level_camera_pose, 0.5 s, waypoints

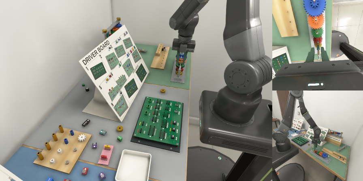R 246 479 866, 0 100 0, 97 0 -25, 22. Camera 1372, 0 62 79, 100 -1 0
R562620466500600500597500475022

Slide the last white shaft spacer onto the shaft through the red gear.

R559610493500600500600500509022
